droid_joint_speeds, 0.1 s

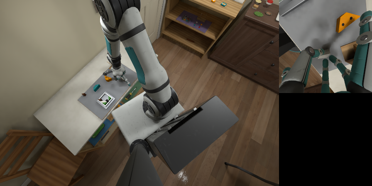R joints -5 36 127 4 16 60, 464 39 82, 3 2 -100, 51 -86 0, 21, tips 0 -18 147, 113 -37 129, 11 15 146, -11 15 147, -112 -36 130. Torso joints 756. Camera -11 156 896, 30 -20 -93, -55 -83 0

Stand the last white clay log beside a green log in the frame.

[0.10, 0.05, -0.05, 0.01, 0.00, -0.11, 0.86, 0.000, 0.000, 0.000, 0.000, 0.000, 0.000, 0.000, 0.000, 0.000, 0.000, 0.000, 0.000, 0.000, 0.000, 0.000, 0.000]
